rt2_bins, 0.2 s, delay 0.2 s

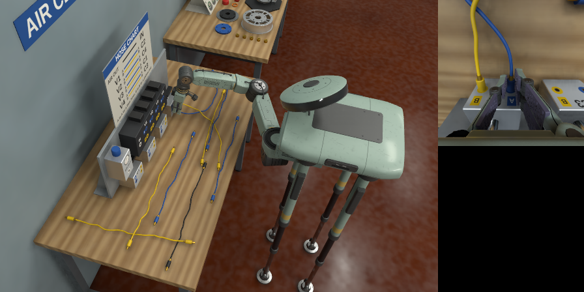R 774 -218 53, 20 0 -98, -2 100 0, 15. Base. Camera 216 1169 1528, 15 -63 -76, -96 -28 4

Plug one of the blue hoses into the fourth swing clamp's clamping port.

0 128 128 128 128 128 128 198 128 128 128
